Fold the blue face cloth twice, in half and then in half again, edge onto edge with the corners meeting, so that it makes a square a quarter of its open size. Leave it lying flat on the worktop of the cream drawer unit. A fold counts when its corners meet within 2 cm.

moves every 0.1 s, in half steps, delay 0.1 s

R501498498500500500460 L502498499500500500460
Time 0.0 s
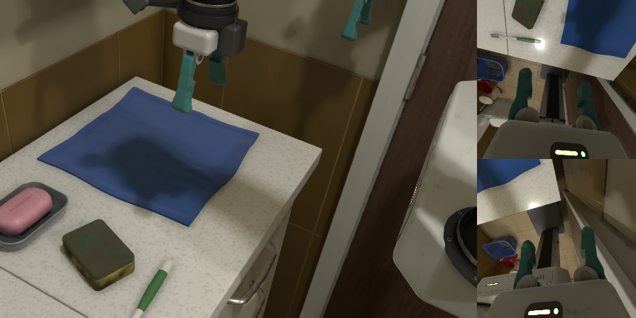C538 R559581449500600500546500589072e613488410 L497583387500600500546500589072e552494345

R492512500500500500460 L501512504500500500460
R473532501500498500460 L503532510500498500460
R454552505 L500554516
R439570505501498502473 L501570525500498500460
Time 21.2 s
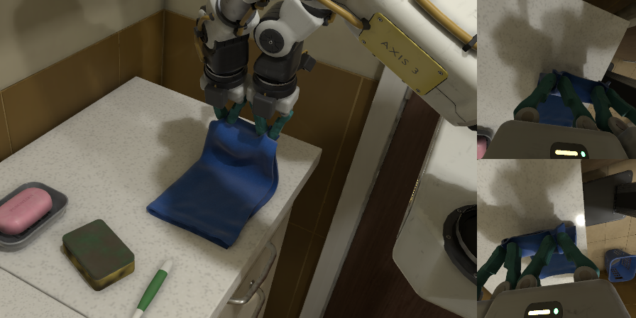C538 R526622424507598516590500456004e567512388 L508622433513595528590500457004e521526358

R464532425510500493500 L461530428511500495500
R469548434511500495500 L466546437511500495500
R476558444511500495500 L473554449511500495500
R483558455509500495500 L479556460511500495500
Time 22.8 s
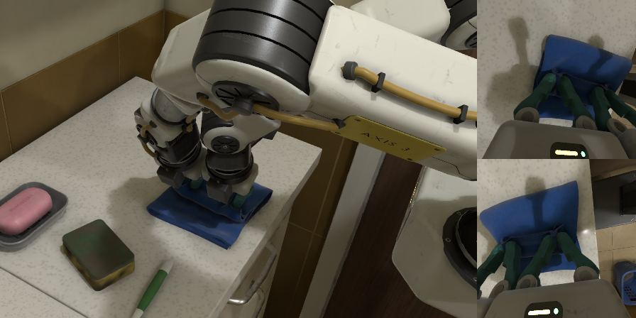C538 R513639401515594531590500457004e562536371 L497639411521588543590500457004e508540336

hold
hold
R504498501
hold
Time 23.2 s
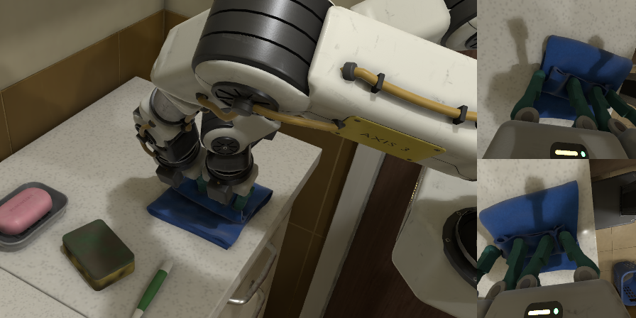C538 R514639401515594531590500457020e562536371 L496639411521588543590500457040e508540336

hold
R499486498498500501500 L501486498498500501500
R495466491496498501500 L497464490494498502500
R497442488492492502500 L492442479489494505500
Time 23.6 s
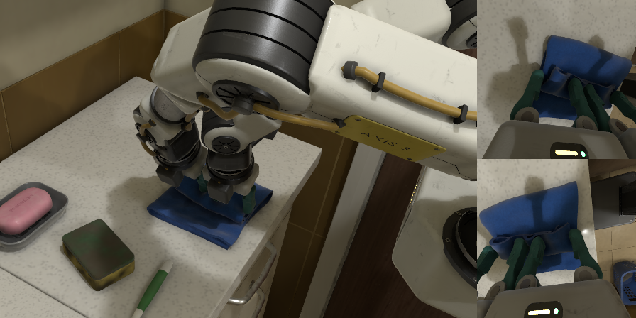C538 R514638400515594531590500457040e562536371 L496638410521588542590500457040e508539335

R503420497487488504500 L486426466481488507500
R509412516483484505500 L485420452475484507500
R516418541481482505500 L484424442473482508500
R519432561481484505500 L483436432473482508500
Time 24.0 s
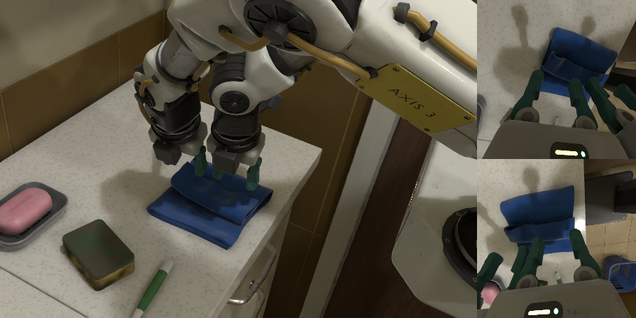C538 R513624400510597523593499464040e567522375 L493624403514593533593499464040e515523335

R521446575481484505500 L485448423471484508500
R523458581481484505500 L485456417471484508500
R523468575483484505500 L489466422473484508500
R520476565485486504500 L494474433477486506500
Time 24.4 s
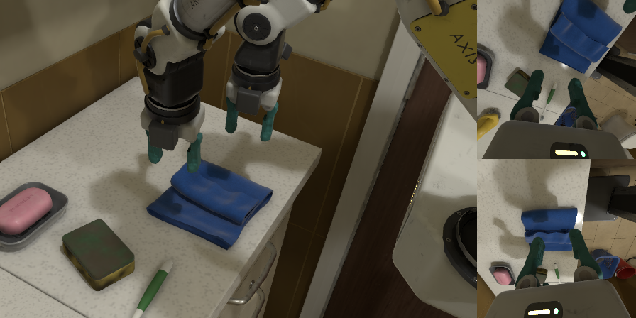C538 R517612415504599510597499476040e571508389 L490613388505599516597499476040e525509334

R516484550487488504500 L496480449478488504500
R511490530490490503500 L497488466482490503500
L500494484
R503498503
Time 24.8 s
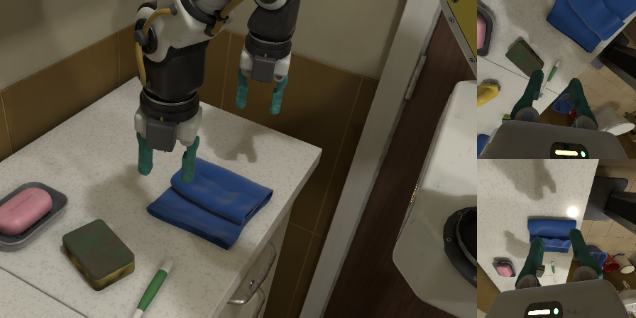C538 R520609425501600501599500485040e573504399 L488608378501600503599500485040e530504335

hold
hold
hold
L502498501
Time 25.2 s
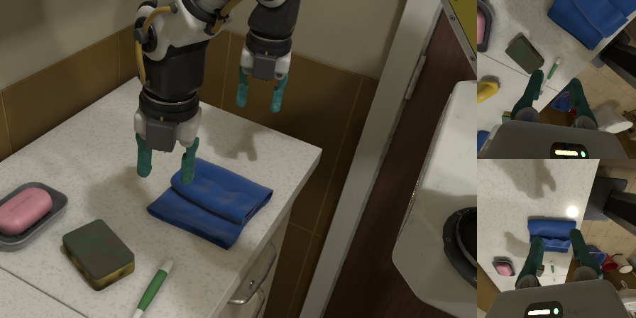C538 R520608426500600501599500486040e573504399 L488608376500600500599500486040e530504335

R502500501 L503500503
hold
hold
hold
R496516493501506502532 L496496485500500500532
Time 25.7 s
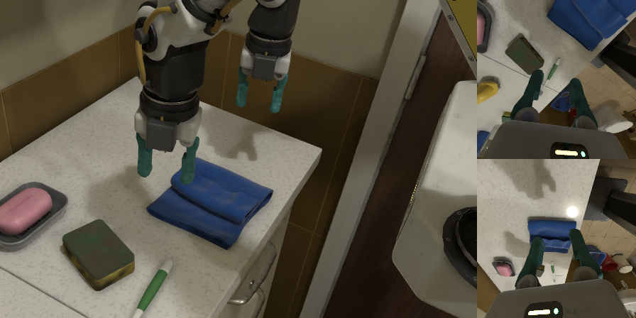C538 R520608426500600501599500486040e572504399 L488608377500600500599500486040e530504335

R488538487501514502500 L487494468
R481558478501518504500 L476494451
R475568472501520504500 L469494440
R476572467501520504500 L468492436
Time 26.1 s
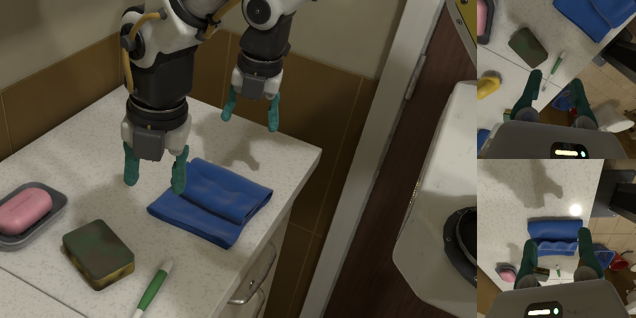C538 R517618423499600501597501476072e568508398 L484608369500600500599500486054e530504332

R479572469501520504500 L470492438
R483566469500520506500 L474492443
R486558473500518506500 L475494449
R490546478501516504500 L482494459
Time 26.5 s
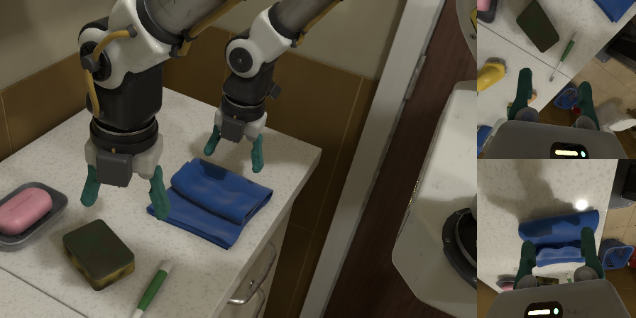C538 R512633416497600502593503462072e560519394 L477606356501600500599499486072e530504326

R493534481501514504500 L488494472
R489518476 L494496487
R485508467e499518473
R479500456
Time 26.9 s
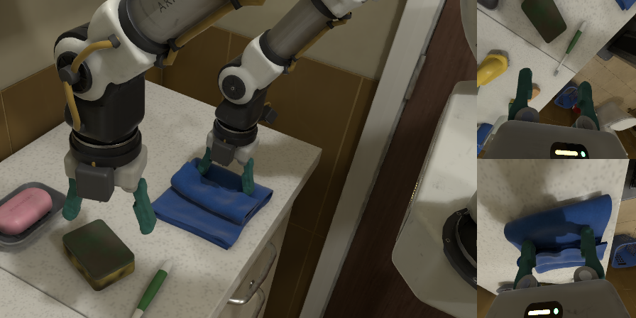C538 R510639411496600503589505455072e557525391 L475606351501600500599499486072e530504323

R475498449
R473496447
R475496449
R478490450
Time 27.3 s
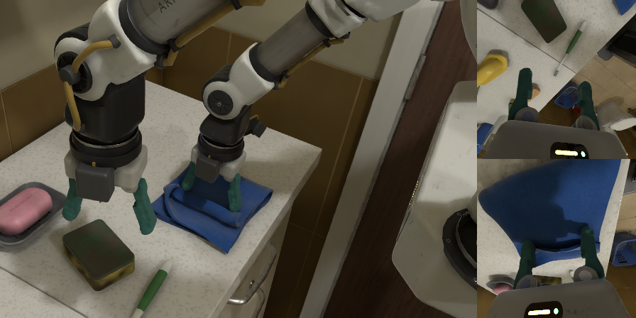C538 R504639400496600503589505455072e557529384 L475606351501600500599499486072e530505324

R479482456
R484462465
R490442478
R504428507500494500500
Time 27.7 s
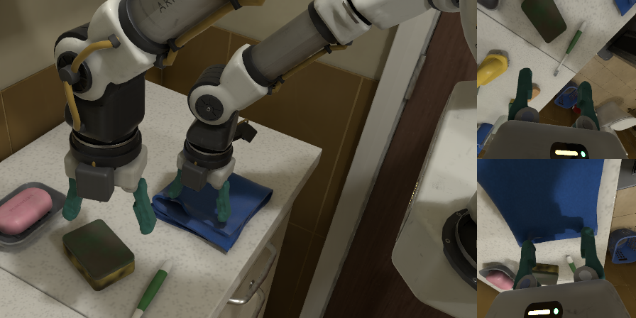C538 R500635392496600503589505455072e559530380 L475606351501600500599499486072e530505324

R520426536499488498500
R534430555499486496500
R541438565499486496500
R547450572499484496500
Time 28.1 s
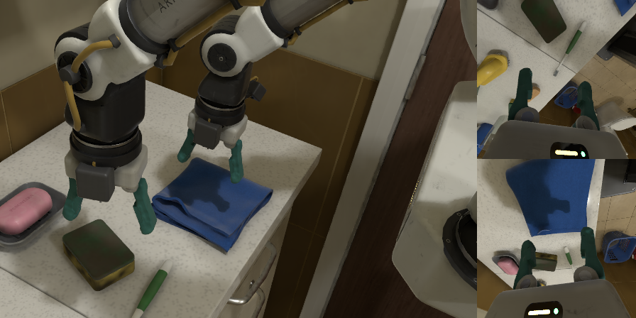C538 R504619399496600502593504462072e564519383 L475606351501600500599499486072e530505324

R552462573499484496500
R553470577499486496500
R553474579499486496500
R550480575499486498500
